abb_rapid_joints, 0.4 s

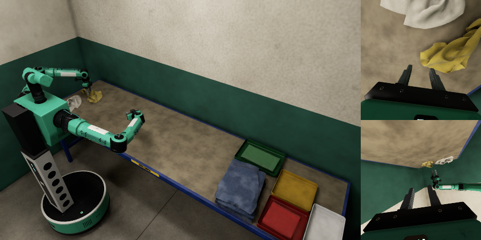R joints 66 86 -80 110 161 -41 -89, 532 -336 233, 38 87 -31, -92 39 -1, 36. L joints 94 48 -103 88 93 -80 -22, 649 318 138, 0 0 -100, 88 48 0, 47. Torso joints 638. Base. Camera -602 -1577 1470, 65 43 -63, 55 -84 0
T_ROB_R: MoveAbsJ [65.9,86.2,-80.0,109.9,160.8,-41.1,-89.4], vmax, fine, tool0;
T_ROB_R: g_MoveTo 35.9;
T_ROB_L: MoveAbsJ [94.0,47.9,-103.4,87.9,93.0,-79.7,-22.0], vmax, fine, tool0;
T_ROB_L: g_MoveTo 47.0;
Set_torso [638.3];
Set_base [0.0,0.0,0.0];

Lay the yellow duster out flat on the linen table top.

T_ROB_R: MoveAbsJ [65.9,86.2,-80.0,110.0,160.8,-41.0,-89.3], vmax, fine, tool0;
T_ROB_L: MoveAbsJ [93.9,47.9,-103.4,87.9,93.0,-79.7,-22.0], vmax, fine, tool0;
T_ROB_L: g_MoveTo 43.9;
Set_base [0.0,0.1,0.0];
